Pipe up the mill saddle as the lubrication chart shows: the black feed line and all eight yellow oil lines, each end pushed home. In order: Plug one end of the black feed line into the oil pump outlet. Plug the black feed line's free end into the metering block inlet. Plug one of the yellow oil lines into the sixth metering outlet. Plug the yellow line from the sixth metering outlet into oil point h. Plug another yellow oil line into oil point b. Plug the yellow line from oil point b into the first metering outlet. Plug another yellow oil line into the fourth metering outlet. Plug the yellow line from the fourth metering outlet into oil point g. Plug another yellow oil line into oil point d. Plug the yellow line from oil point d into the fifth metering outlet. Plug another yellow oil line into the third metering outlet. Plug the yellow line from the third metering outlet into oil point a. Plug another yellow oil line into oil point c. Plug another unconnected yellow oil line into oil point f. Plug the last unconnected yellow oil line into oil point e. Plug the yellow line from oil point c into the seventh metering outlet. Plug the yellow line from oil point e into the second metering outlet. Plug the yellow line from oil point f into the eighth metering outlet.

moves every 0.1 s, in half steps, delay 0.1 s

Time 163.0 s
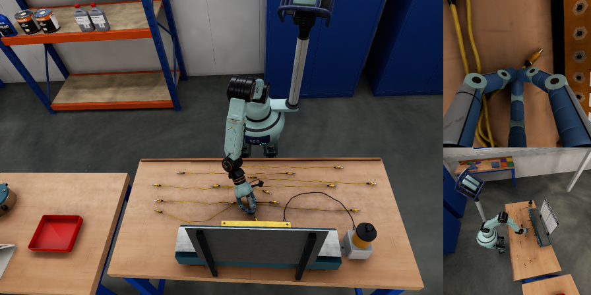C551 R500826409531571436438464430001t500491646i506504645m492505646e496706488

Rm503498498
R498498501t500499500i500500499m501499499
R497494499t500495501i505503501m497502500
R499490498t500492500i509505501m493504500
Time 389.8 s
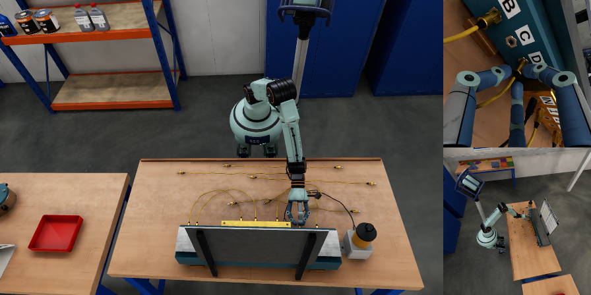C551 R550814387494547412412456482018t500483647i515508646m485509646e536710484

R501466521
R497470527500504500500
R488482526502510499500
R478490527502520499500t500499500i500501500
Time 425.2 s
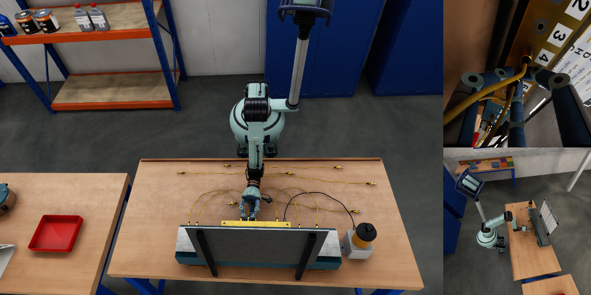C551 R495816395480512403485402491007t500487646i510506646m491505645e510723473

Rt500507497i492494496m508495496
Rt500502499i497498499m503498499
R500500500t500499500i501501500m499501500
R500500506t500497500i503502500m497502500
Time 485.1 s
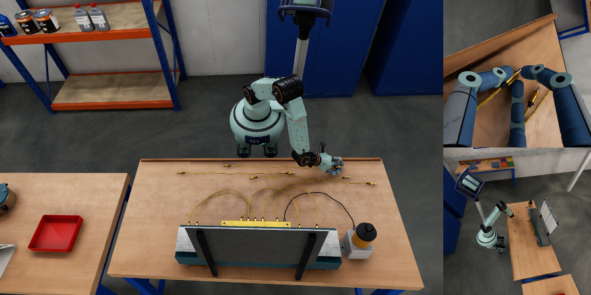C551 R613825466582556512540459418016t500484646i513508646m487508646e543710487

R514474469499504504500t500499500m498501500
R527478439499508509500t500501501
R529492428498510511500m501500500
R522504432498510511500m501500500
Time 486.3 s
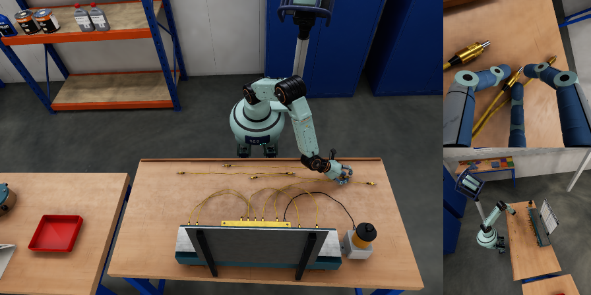C551 R619826453578563505537461416021t500482647i516509647m484510646e546712487

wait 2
R501502502
Rm500499501
Rt500492501i505503500m494502501
R501500496t500490501m493502501
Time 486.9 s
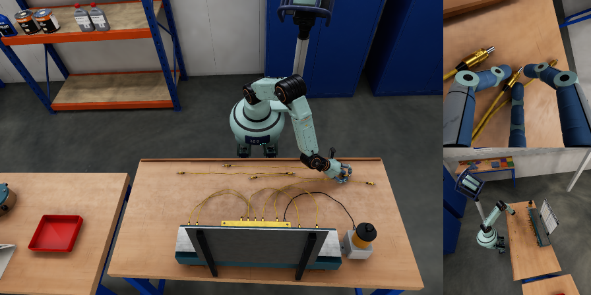C551 R619826454578563505537461416020t500483646i516509647m484510646e546711487

R501500491t500490501m493502500
R500500487t500484500i508505500m487506500
R500498487t500484500m487506500
R501492491t500485501m488506500
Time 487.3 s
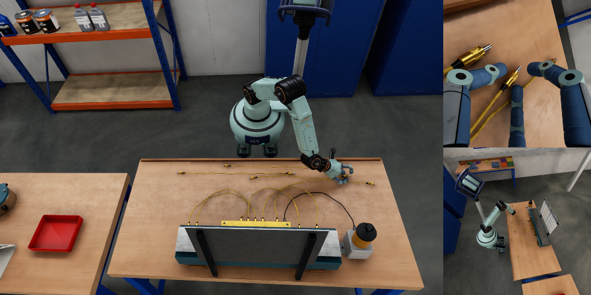C551 R619825453578563505537461416035t500475646i522513647m478513646e546711487

R499486498t500499502i494496500m502498500
R498494507499502503500t500508501i490494500m509495500
R497504516499504504500t500511500
R498506511t500512500m510495500
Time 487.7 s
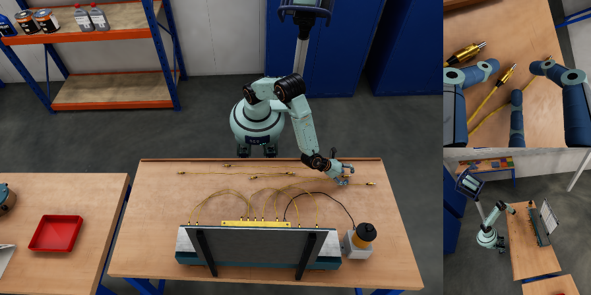C551 R619823452577563504537461416042t500468647i521512647m474515647e545710488

Rt500506498i492496497m507496497
Rt500517493i478487488m521488489
R500500500t500503499i497498499m504498499
Rt500510496i490494494m512493494
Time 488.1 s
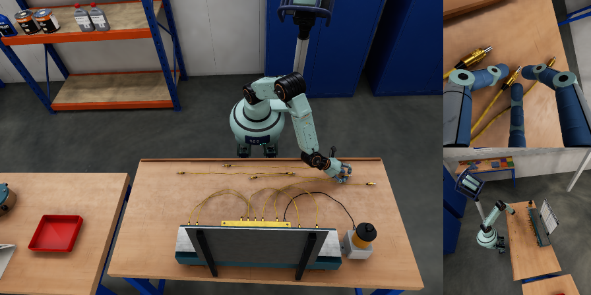C551 R618824454576564504536462415013t500482644i509505643m487508643e546709489

R500502500t500495504i511507506m493505505
R502506495499500504500t500502500i499500500m503499500
R505510490500498506500t500494504i510506505m492505505
R502514493t500497502m491503504
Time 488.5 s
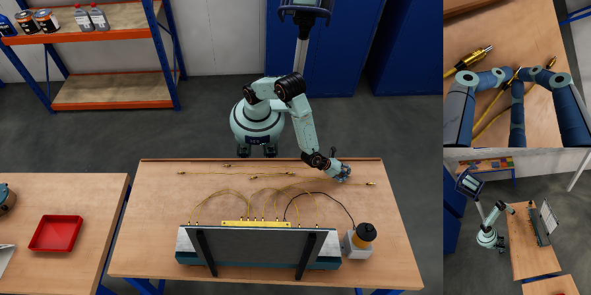C551 R619824453576565503537462415009t500485645i509505644m491507643e546709489

R499512498501498502500m488504506
R498506501t500498501m495502502
R500506500m498501501
Rt500496502
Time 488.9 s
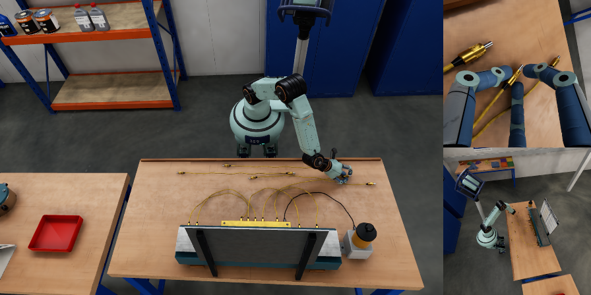C551 R619826453574567505539463416018t500484645i516509647m485510646e547711488

Rt500502502i496498500m503497501
Rt500501500i495498498m503497498
Rt500503499i493496497m506495497
Rt500503499i494496497m506495497
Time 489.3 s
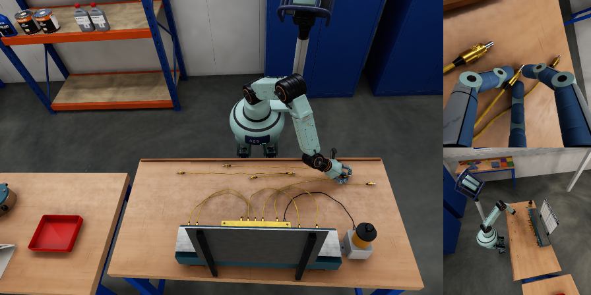C551 R619826453574567505539463416014t500487646i513508646m487509647e547711488

Rm505496498
Rm504496498
Ri499500500
Rm504495498
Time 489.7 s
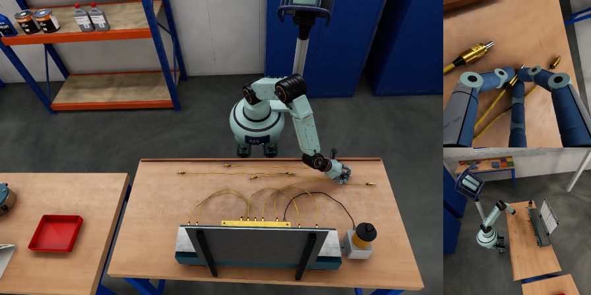C551 R619826453574567505539463416007t500488645i508504644m489509646e547711488

hold
hold
R500496500
R498490501
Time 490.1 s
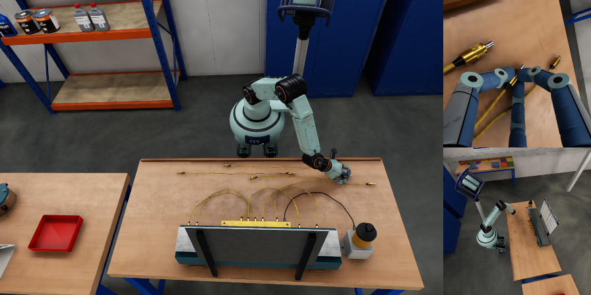C551 R619826453574567505539463416007t500488646i507504644m489509646e547711488

R496486508499500498500t500502499i501500500m502496498
R492484520500498494500t500502499i501501501
R485488540500492489500
R478494555503488484500
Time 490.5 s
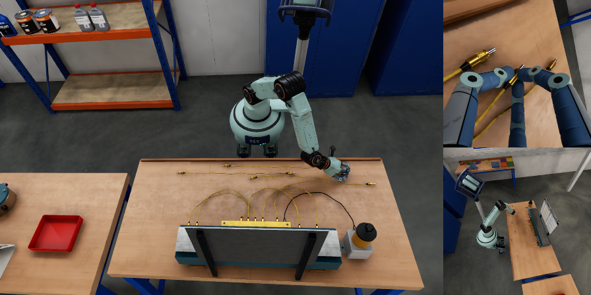C551 R617823456576565506539462416009t500487646i508505644m488508646e545708489

R478498555503490484500
R481500541502492487500
R489504523
R496510508
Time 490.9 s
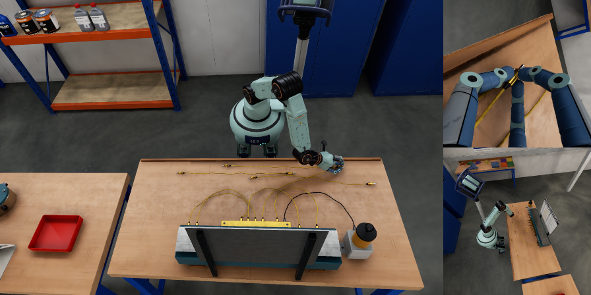C551 R613823466582556512540458418009t500487646i508505645m488508646e543708489

R501512502
R500510500
R500512500m500495500
R500512500
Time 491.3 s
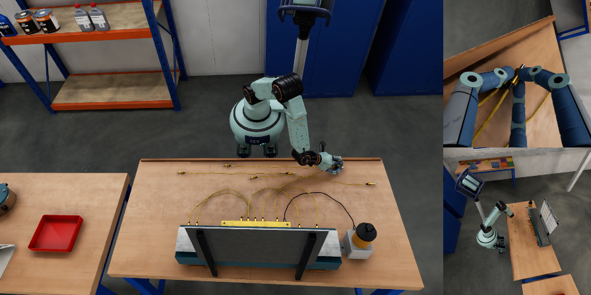C551 R613824467582556512541458419009t500487646i509506645m490509646e543709488

hold
Ri496499498m502495498
Ri495498498
Rm503495498
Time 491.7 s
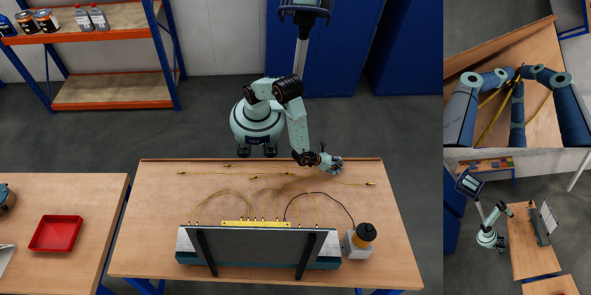C551 R613825467582556512540458419011t500487646i512506646m488508647e543710487

R501502502t500503498i493498497
R500490500m504495497
R499474496503502501500i492497496m505495497
R496462484502510499500t501502499i495497497m505498497
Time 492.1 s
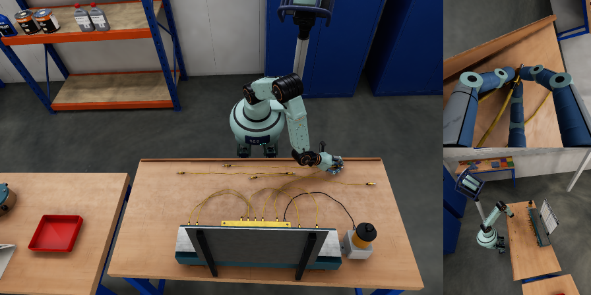C551 R613824467582556512540459418009t500488645i509506645m487506646e543709488

R494458472499520498500t500501500i497499499m503500499
R492460460499528496500
R489466457499530496500i497499499
R489468457498532494500i497498498
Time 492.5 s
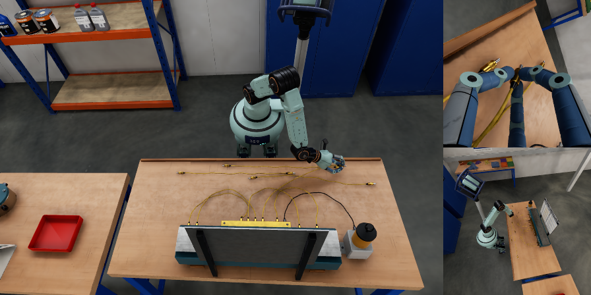C551 R611815460584555499526458413009t500487646i509506645m487507646e540703492

R491468458498532494500
R489470459499532496500t500502499m504499499
R489470459499532496500
R486476461499532496500
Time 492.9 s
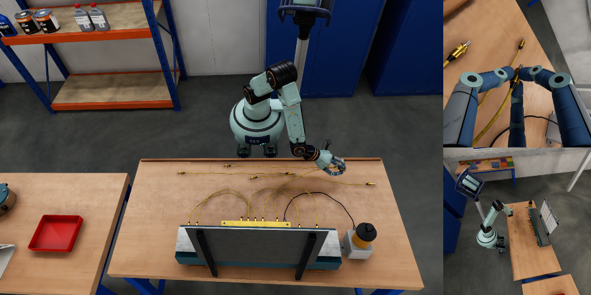C551 R609808450583552478503457410009t500487646i509505645m487507647e537698496

R483482459499532498500
R481490460499532498500i496498498m504499498
R477496461499532498500m503499498
R475498462500532500500
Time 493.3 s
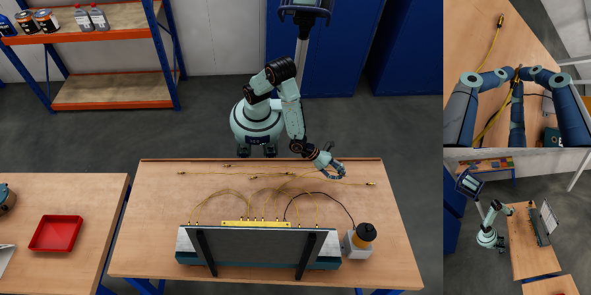C551 R605805441576550459481457412009t500487646i509505645m488507647e537696500

R474498463500534500500m504499498
R475500462500534500500t500503499i495498498m505498498
R478498463498532501500
R480498463498532501500
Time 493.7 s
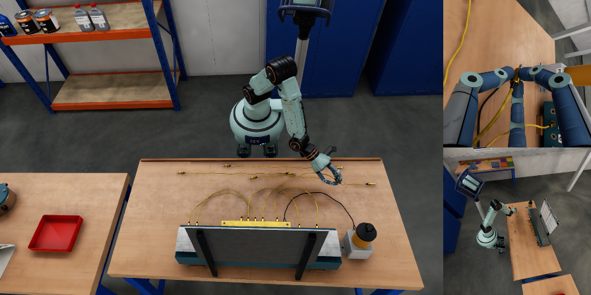C551 R599805432564550442460457419009t500487646i509505645m488508646e537695500

R478498463500534500500i495497497
R475498462501532502500
R475500460501532502500
R475500462500532500500
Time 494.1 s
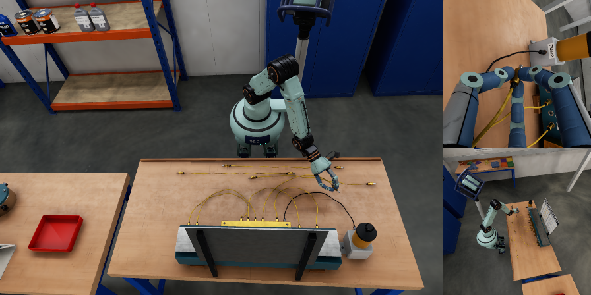C551 R593804423548550428442457431009t500487646i509505644m488508646e539696501

R478500463499532498500
R480504463496532495500m505499498
R478508463495530491500
R478512463494528489500
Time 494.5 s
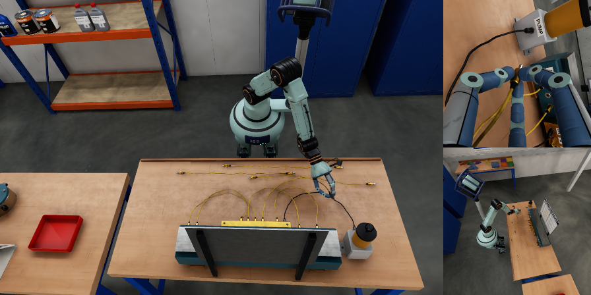C551 R588805414531548418426458447008t500487646i509505644m488508646e542698499

R480516463493528488500i495498497
R482520464493528486500
R482522464495530485500i495498498m504498499
R482522464495530485500t501503498m504497498
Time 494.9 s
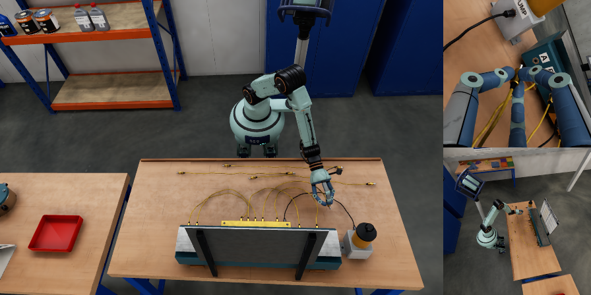C551 R583808406518542411413465466008t500487646i509505644m488508646e546704494

R484518463493528486500
R486518462493526486500i495498497
R487518460493526488500t501502499i496499498m504498498
R489518457495516493500t501503499i495498497
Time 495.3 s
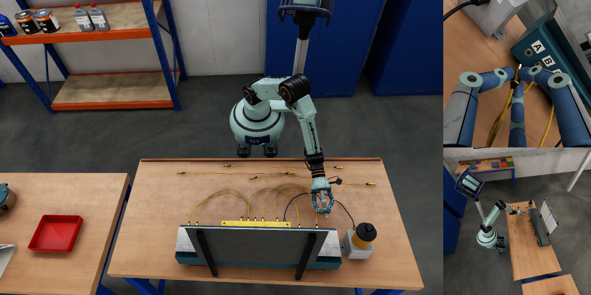C551 R579812397504537407405474486008t500487645i508505644m488508647e551712489

R492516456t500504499i497498499m507495497
R495510463t500503499i498499499m506496497
R497506475500500500500m505497497
R500504487i498499499
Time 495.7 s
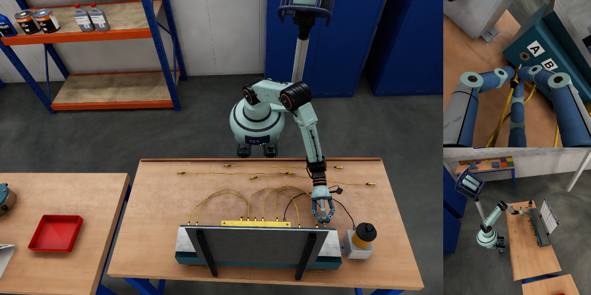C551 R578815389500535407404475491008t500487646i509505645m489507647e552718484

hold
R500500500
hold
R499500498497500499500
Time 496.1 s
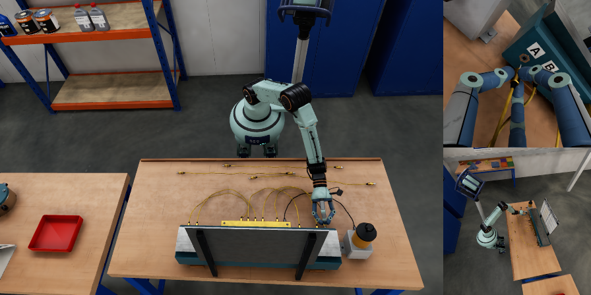C551 R578816388500535407404475491009t500487646i509505645m489508646e552719483

R500500489489498500500
R500500483481498501500
R500500483485498501500
R499498485
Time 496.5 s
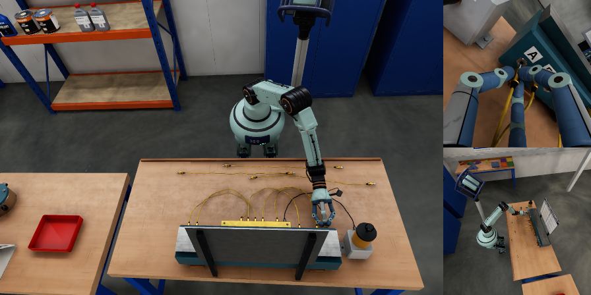C551 R578815385501527404404475492009t500487646i509505645m489508646e552722482

hold
R499500498
hold
hold
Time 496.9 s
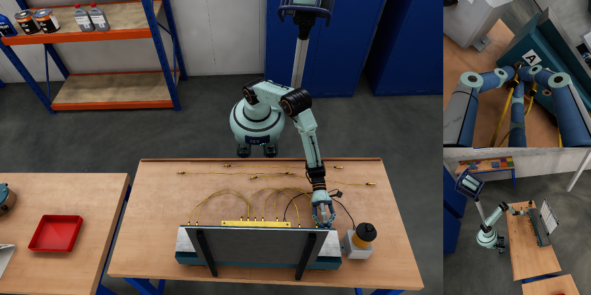C551 R578815384501526403404474492009t500487646i509505645m489508646e552724481

hold
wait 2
R499500498
R499502496t500505498i495498498m507495496
R500500494t500506498i494497498m508494496
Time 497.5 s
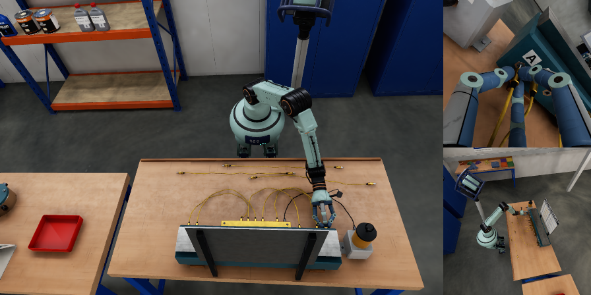C551 R578815384501526403404474492009t500487646i509505645m489508646e552724481

R500500494i494497497
R499498492t500506497m509494495
R499500492t500508496i492496495m511493494
R499500492t500509496i491496496m512493494
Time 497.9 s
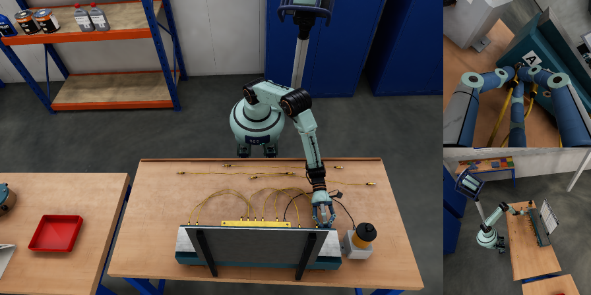C551 R578815383501526404404474492007t500488646i508504645m489507646e552724480

R501500491t500509496i491495495m512492493
hold
hold
hold
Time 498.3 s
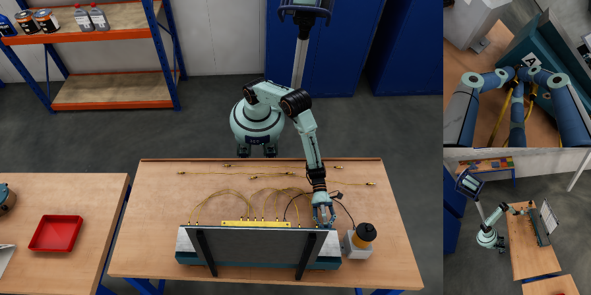C551 R578815382501526404404474492007t500488646i508504645m489507646e552724480

hold
R500500500t500506497i495498497m508495495
R501500508494502500500t500500499i502502500m502499499
R501502519490502502500t500496500i506504501m497501500
R501506525487502500500t500495501i506504502m496501501
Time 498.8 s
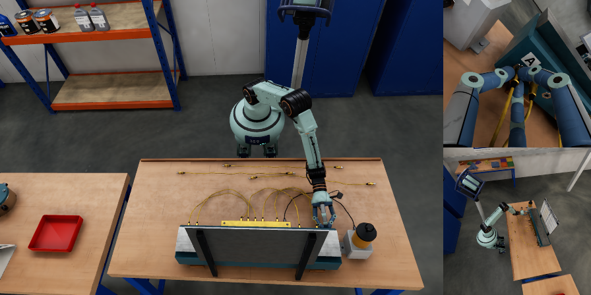C551 R578815383500524403404474493009t500487646i509505645m489507646e552725480

R503504525487504500500i505503502
R503504514t500498500i502502501m496501500
Rm498501500
R498500501498500501500m499501500
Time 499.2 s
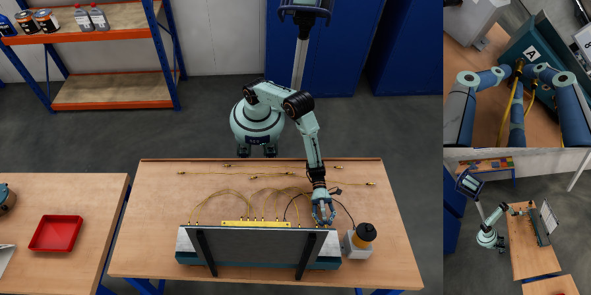C551 R578816387498517402404473497019t500482647i515509647m485508647e555727480

hold
Rm501500500
Rt500505500i496497500m504498500
R500502500
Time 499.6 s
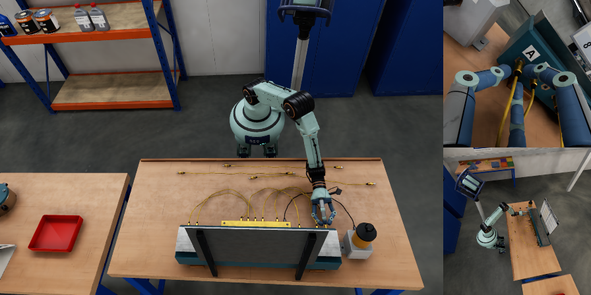C551 R578816387498517401404473497019t500482646i515509647m485509647e555727480

R501502502t500505500i496497500m504498500
R501502502t500501500i498499499m502499499
Rt500504498i494496497m506496497
Rt500501499i498499499m502499499
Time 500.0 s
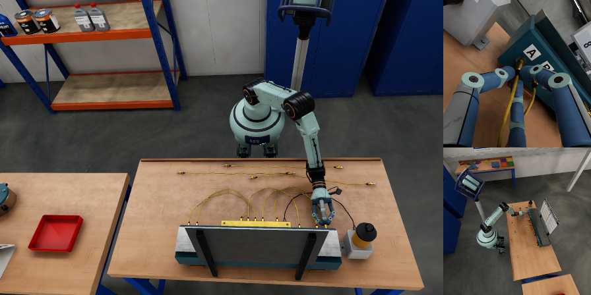C551 R578816388498517401404473497009t500488646i510506646m489506646e555728480

R499500496t500504499i495497498m505497498
R497500492t500504498i494497497m506497497
R497500492t500504498
R498500490t500503499i496498498m504498498
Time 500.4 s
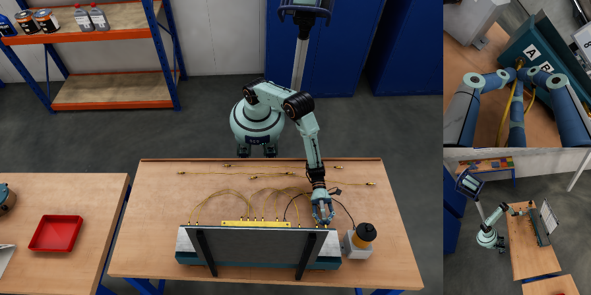C551 R578816387498517401404473497001t500490645i507504645m492504644e555728480

R500502487
R499502485
R499500485
R501500485
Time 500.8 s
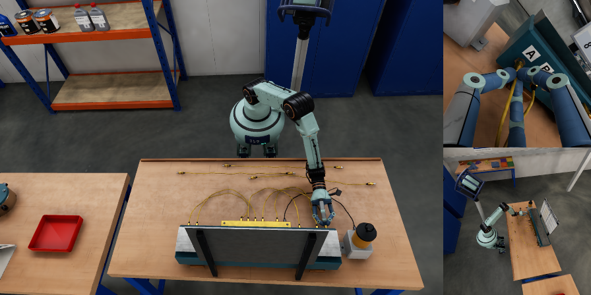C551 R578816386498516401404473497002t500490645i507504645m492503644e555728480

R500500483t500504498i494497497m505498498
R499502481
R499502479
R499502479
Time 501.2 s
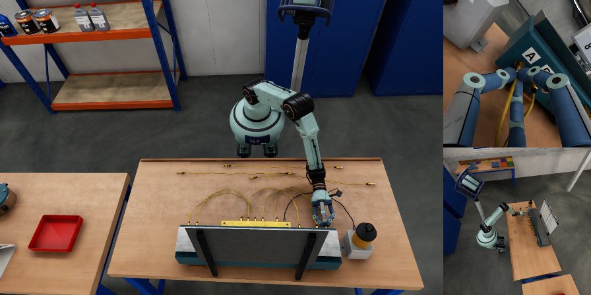C551 R578816385498516401404473497001t500491645i507504644m492503644e555729479

R499502479t500503499i496498498m504499499
hold
Ri496498499
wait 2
R501502491
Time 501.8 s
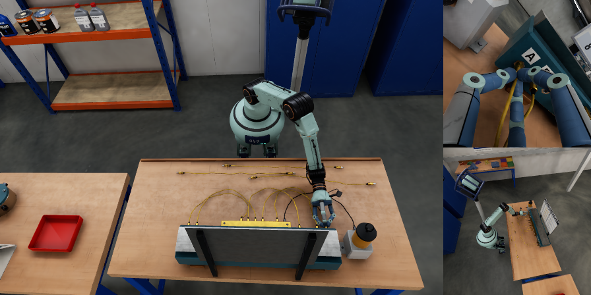C551 R578816385498516401404473497001t500491645i507504644m492504644e555729479

R501502502
R500502506
R500502506t500504498i494496497m505498498
R500502506
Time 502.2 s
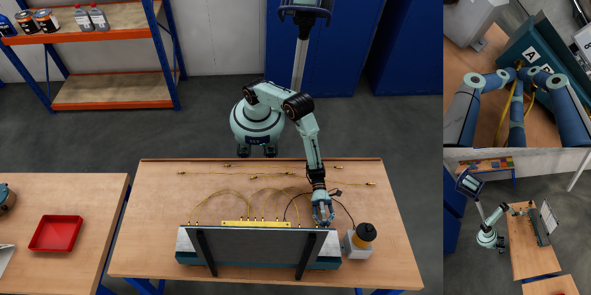C551 R578816386498516401404473497002t500490646i507504645m492504644e555728479

R500500506t500504498i496497497m504498498
Rt500503499i496498498m503499499
Rt500504498i495497497m504498498
Ri494497497m505498498
Rt500505498i494496496m506497497
hold
Rt500502499i497498498m502499499
Rt500496500i503502500m497502500
Rt500493501i507504501m493504502
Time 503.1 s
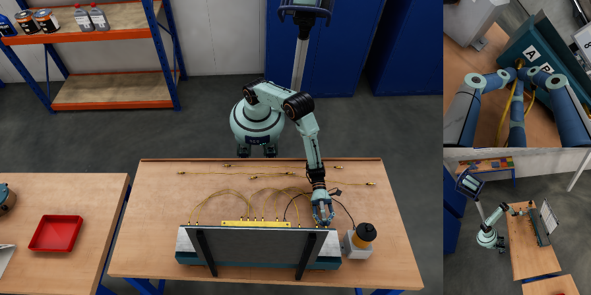C551 R578816386498517401404473497001t500491646i507504646m493504645e555728480

R501500504t500493501i508504501m492504502
Rm494503501
Ri503501500
Rm498501500
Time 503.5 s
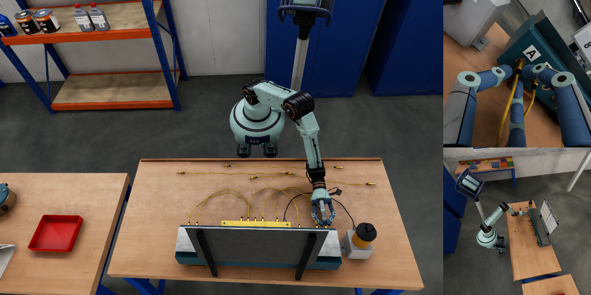C551 R578816387498517401404473497017t500483647i514508646m486508647e555728480

R501498502
R502488512
R504474522
R505458526
